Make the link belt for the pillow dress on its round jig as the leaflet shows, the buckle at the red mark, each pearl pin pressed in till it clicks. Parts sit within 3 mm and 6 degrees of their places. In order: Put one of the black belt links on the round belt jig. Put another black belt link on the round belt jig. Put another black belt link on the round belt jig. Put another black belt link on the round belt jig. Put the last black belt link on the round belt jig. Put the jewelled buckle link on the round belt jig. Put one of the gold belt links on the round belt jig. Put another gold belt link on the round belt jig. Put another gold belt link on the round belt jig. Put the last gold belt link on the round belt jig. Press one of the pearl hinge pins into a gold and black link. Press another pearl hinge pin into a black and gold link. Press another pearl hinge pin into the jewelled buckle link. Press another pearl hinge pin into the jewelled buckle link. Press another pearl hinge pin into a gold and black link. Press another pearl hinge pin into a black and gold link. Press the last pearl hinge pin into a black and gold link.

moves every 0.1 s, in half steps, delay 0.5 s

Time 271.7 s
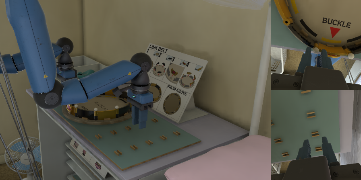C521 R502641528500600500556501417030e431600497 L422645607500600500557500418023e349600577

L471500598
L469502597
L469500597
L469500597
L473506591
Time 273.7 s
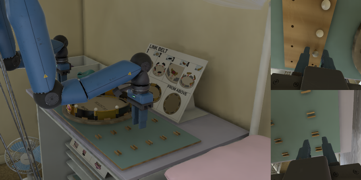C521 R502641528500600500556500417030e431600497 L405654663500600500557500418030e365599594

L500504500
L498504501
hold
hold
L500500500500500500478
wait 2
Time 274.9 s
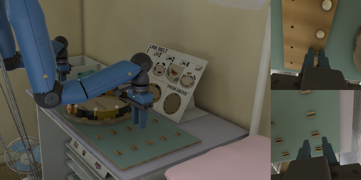C521 R502641528500600500556500417030e431600497 L405655663500600500557500418013e365599594

L500486500
L500480500
L500474500
L499470498
L499466498
L500464497
L507462486
L515462471
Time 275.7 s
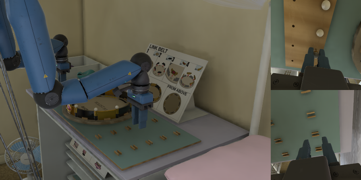C521 R502641528500600500556500417030e431600497 L405652663500600500557500418013e365599594

L527470448
L538478431
L542488423
L540496421499500498500
L540502421
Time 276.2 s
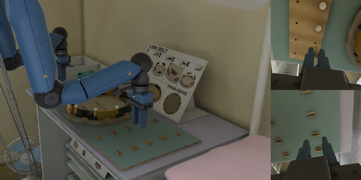C521 R502641528500600500556500417030e431600497 L406643661500600500557500418013e366599594

L540504424
L532506442
L522508461
L510512481
L502510496
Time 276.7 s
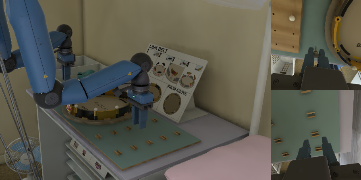C521 R502641528500600500556500417030e431600497 L415638643500600500557500418013e363600586

L500506500
hold
hold
hold
hold
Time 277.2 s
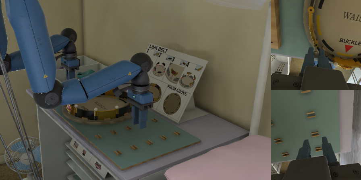C521 R502641528500600500556500417030e431600497 L423640630500600500557500418013e361600583

hold
L500500500
L500502500
L500504500
L500504500
L500504500
L499504498
L499504498
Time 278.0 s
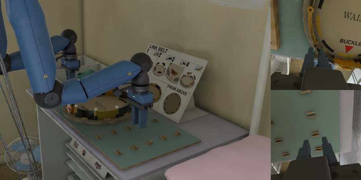C521 R502641528500600500556500417030e431600497 L423641630500600500557500418013e360600583

L500506500
L500508500
L500508500
L500508500
L500508500
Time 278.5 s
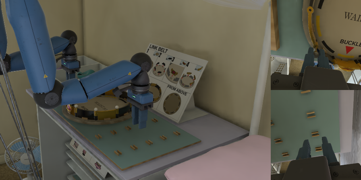C521 R502641528500600500556500417030e431600497 L423642630500600500557500418013e360600583

L500508500
L500508500
L500508500
L500508500
L500506500
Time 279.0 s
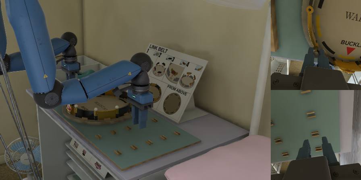C521 R502641528500600500556500417030e431600497 L423644630500600500557500418013e360600582

hold
hold
hold
L499504498
L500508500
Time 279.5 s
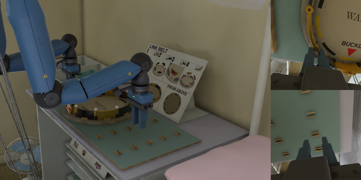C521 R502641528500600500556501417030e431600497 L423646630500600500557500418013e360600582

L500510500
L500510500
L500510500
L500510500
L499510498
L499510498
L499510498
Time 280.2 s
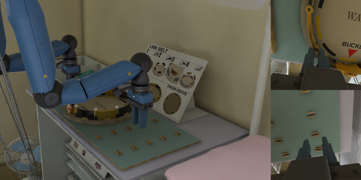C521 R502641527500600500556501417030e431599497 L423647630500600500557500418013e360600582

L500510500
L500510500
L499510498
L499510498
L499510498
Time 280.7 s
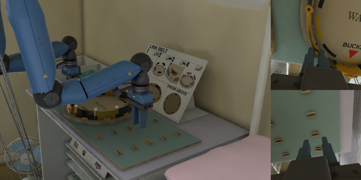C521 R502641528500600500556501417030e431600497 L423648630501600500557500418013e359600582

L499510498
L499510498
L500512500
hold
L499514498
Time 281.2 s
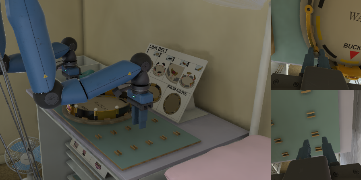C521 R502641528500600500556501417030e431600497 L423650630501600500557500418013e359600582

hold
hold
hold
L499516498
hold
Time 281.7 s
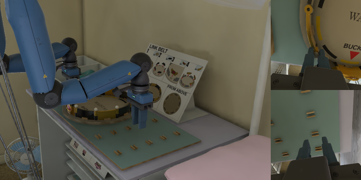C521 R502641527500600500556501417030e431599497 L423650630501600500557500418013e359600582

L499514498
hold
hold
L501500502500500500500
hold
hold
hold
L500500500
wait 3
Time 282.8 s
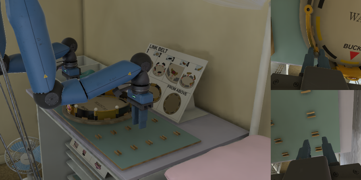C521 R502641528500600500556500417030e431600497 L423650630500600500557500418013e359601582

hold
L500500500500500500517
hold
hold
hold
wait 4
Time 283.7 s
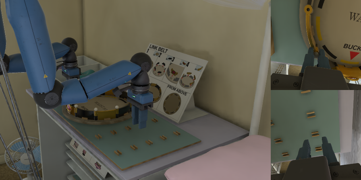C521 R502641528500600500556500417030e431600497 L423650630501600500557500418014e359600582

L499494498
L499488498
L499478498
L498472501
L496474517
L491480536498500501500
L489488564
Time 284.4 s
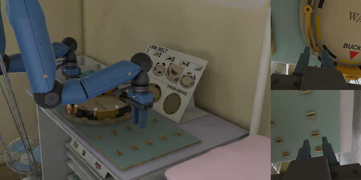C521 R502641528500600500556500417030e431600497 L423649630501600500557500418030e359600582

L486496585
L484500595
L484502595
L484506595
L483512591
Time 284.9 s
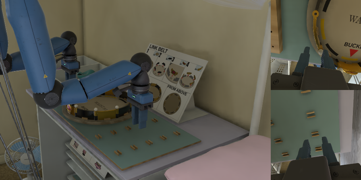C521 R502641527500600500556501417030e431600497 L421643635500600500557499418030e361600584

L486520573
L490526547
L495530522
L500530506
L500528500
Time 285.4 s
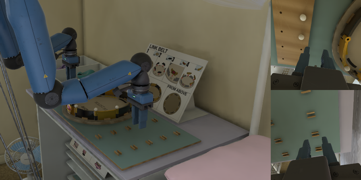C521 R502641528500600500556501417030e431600497 L417644661500600499557499418030e370598596

L500526500
L500518500
L500510500
hold
L499502498
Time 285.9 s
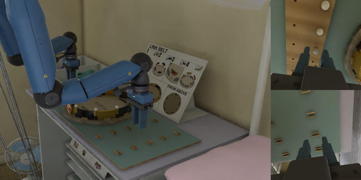C521 R502641528500600500556500417030e431600497 L415652670500600499557499418030e372597603

hold
hold
L500496500500500500494
L500496500500500500470
hold
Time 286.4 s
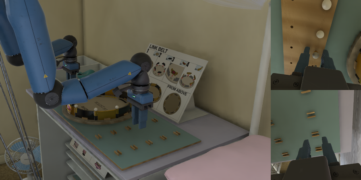C521 R502641528500600500556500417030e431600497 L415655670500600499557500418030e372597603

L500498500
hold
hold
hold
L500496500
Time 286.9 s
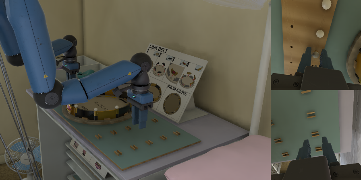C521 R502641528500600500556500417030e431600497 L415655670500600500557500418016e372597603

L500490500
L500486500
L500480500
L500476500
L500472500
L499466498
L502462496
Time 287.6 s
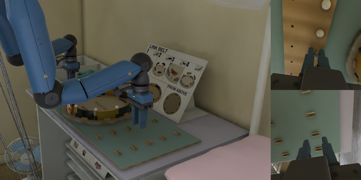C521 R502641528500600500556500417030e431600497 L415654670500600500557500418013e372597603

L514462486
L528466471
L546474453
L560482441
L565492434
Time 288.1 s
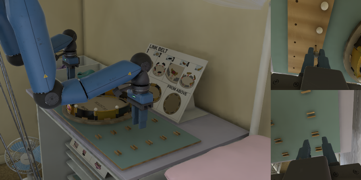C521 R502641528500600500556500417030e431600497 L415647670500600500557500418013e372597603

L563500436
L551504449
L536506465
L519508482
L505506496
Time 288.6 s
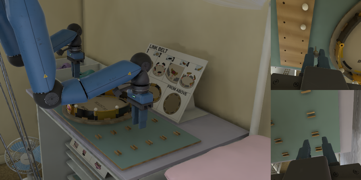C521 R502641528500600500556500417030e431600497 L425639660500600500557500418013e375597601

hold
hold
L500500500
hold
hold
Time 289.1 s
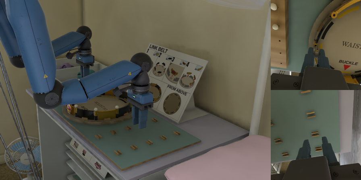C521 R502641528500600500556500417030e431600497 L437640648500600500557500418013e377597597

L499500498
L497502500
L497502500
L497502500
hold
L500504500
L500504500
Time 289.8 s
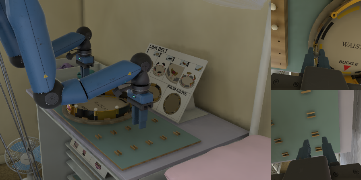C521 R502641528500600500556500417030e431600497 L437641648500600500557500418013e377597597

L500504500
L500506500
L500508500
L500508500
L500508500
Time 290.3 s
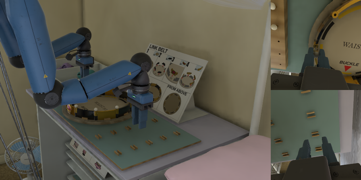C521 R502641528500600500556500417030e431600497 L436642648500600500557500418013e377597597

L499508498
L499508498
L500508500
L500510500
L500508500
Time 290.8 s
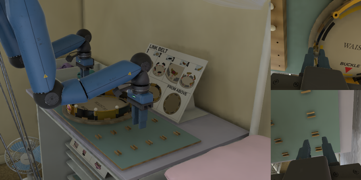C521 R502641528500600500556500417030e431600497 L437644648500600500557500418013e377597597

L500506500
hold
hold
hold
L500504500
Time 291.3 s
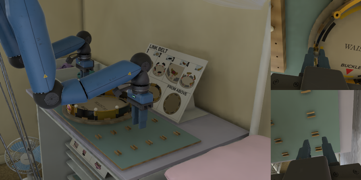C521 R502641528500600500556501417030e431599497 L436646648500600500557500418013e376597597

L500508500
L500510500
L500510500
L500512500
L500512500
L500510500
L500510500
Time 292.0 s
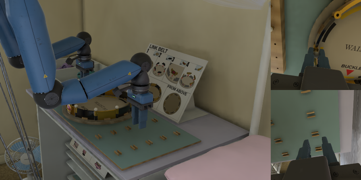C521 R502641528500600500556501417030e431599497 L436647648500600500557500418013e376597597

L500512500
hold
L500510500
L500510500
L500510500
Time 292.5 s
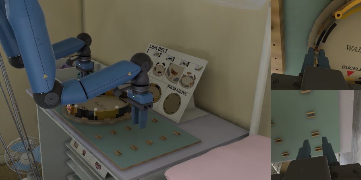C521 R502641528500600500556501417030e431600497 L436648648500600500557500418013e376597597

L500512500
hold
L499512498
L499514498
hold
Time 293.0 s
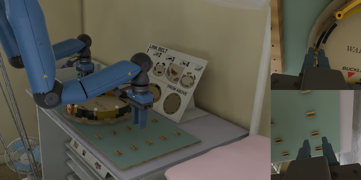C521 R502641527500600500556501417030e431600497 L436649648500600500557500418013e376597597

L499516498
hold
hold
hold
hold
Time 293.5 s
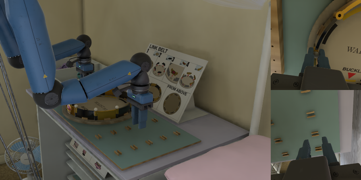C521 R502641527500600501556501417030e431599497 L437650648500600500557500418013e376597596

hold
hold
hold
L501502502500500500500
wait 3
L500500500
hold
L500500500
hold
hold
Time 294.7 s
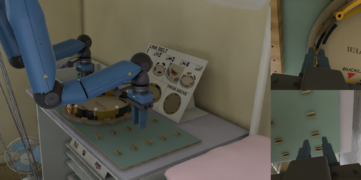C521 R502641528500600500556500417030e431600497 L437650648500600500557500418013e376597596

L500500500500500500517
hold
hold
hold
hold
hold
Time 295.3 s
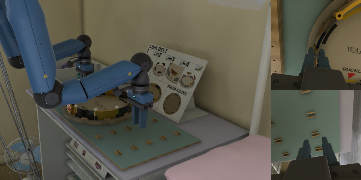C521 R502641528500600500556500417030e431600497 L437650648501600500557500418013e376597596

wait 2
L499496498
L497490500
L497480500
L498472501
L496472511
L491478526
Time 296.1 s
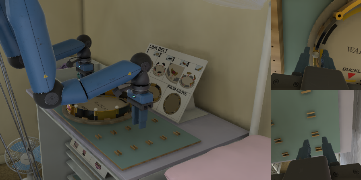C521 R502641528500600500556500417030e431600497 L437650648501600500557500418030e376597596

L484490545
L477498562
L472500569
L472500569
L473506567
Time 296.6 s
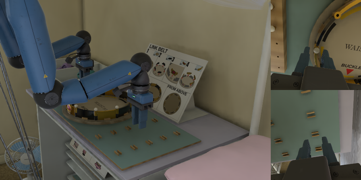C521 R502641528500600500556501417030e431600497 L436644649501600500557500418030e376597597

L476512565
L480520551
L487526534
L494530518
L498530504
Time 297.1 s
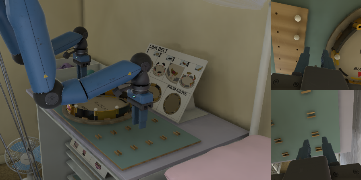C521 R502641528500600500556501417030e431600497 L430643665501600500557499418030e378595605

L500526497
L500522497500500500500
L500516500
L500510500
L500506500
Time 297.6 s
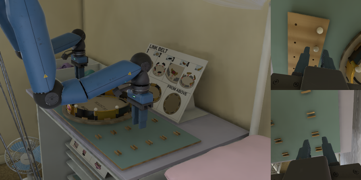C521 R502641528500600500556500417030e431600497 L425650677501600500557499418030e380592612

hold
hold
hold
L500498500500500500494
L502496499500500500470
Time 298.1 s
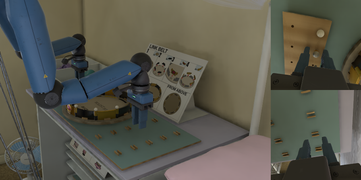C521 R502641528500600500556500417030e431600497 L425655677500600500557500418030e380592612

hold
hold
hold
hold
hold
L498496501
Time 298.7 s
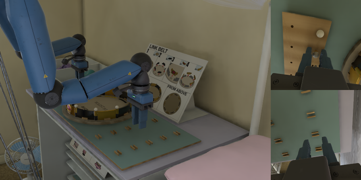C521 R502641528500600500556500417030e431600497 L426655677501600500557500418015e380592612

L498492501
L500484500
L500478500
L500474500
L500470500
L500466500
L502462499
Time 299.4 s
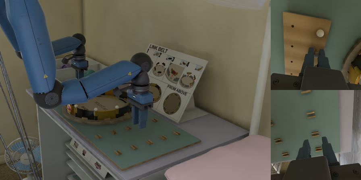C521 R502641528500600500556500417030e431600497 L426654677501600500557499418013e380592612

L513462491
L530466480
L551474464
L569482452
L578490447
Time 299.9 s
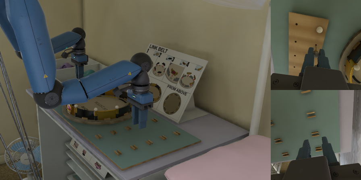C521 R502641528500600500556500417030e431600497 L426646677501600500557500418013e380592612

L579496448
L579502448
L575504449
L557504459
L536504475
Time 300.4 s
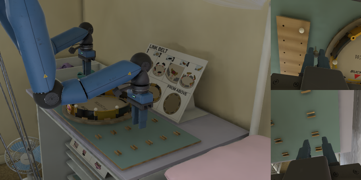C521 R502641528500600500556500417030e431600497 L439638668500600500557500418013e384592610

L518506487
L505506496
hold
hold
hold
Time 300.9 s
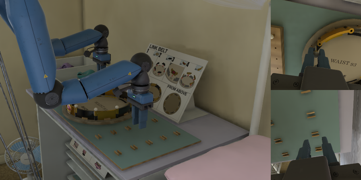C521 R502641528500600500556500417030e431600497 L457639656500600500557500418013e393589608

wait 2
L500500500
L500502500
L500502500
L500502500
L499504498
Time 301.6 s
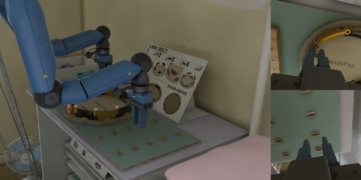C521 R502641528500600500556501417030e431600497 L459640655500600500557500418013e394588608

L500504500
L500504500
L500506500
L500508500
L500506500
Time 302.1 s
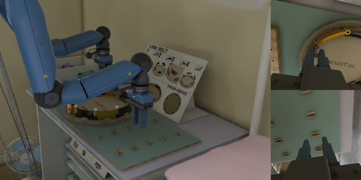C521 R502641528500600500556500417030e431600497 L459641655500600500557500418013e394588608

L500506500
L500508500
L500510500
L500510500
L499508498
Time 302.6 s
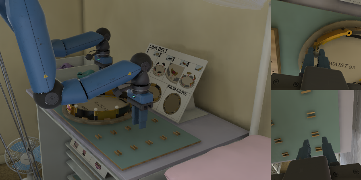C521 R502641528500600500556500417030e431600497 L459643655500600500557500418013e394589608

L499508498
L499508498
L500506500
hold
hold
